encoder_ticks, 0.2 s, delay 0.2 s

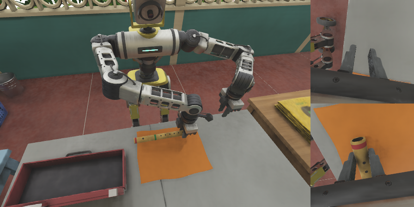R joints 91 -8 -103 69 -84 79 -15, 430 106 55, -1 0 -100, 100 1 -1, 25. L joints 49 73 -48 118 81 -98 -50, 367 335 85, 0 0 -100, 100 0 0, 26. Torso joints 413. Base. Camera 735 -98 646, -65 13 -75, 18 98 2
3087,1960,880,2830,1098,2943,1879,25,2607,2878,1503,3387,2973,938,1478,26,413,0,0,2048

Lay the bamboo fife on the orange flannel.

3065,1871,877,2701,1095,2948,1847,0,2606,2879,1503,3387,2974,940,1476,26,413,0,0,2048
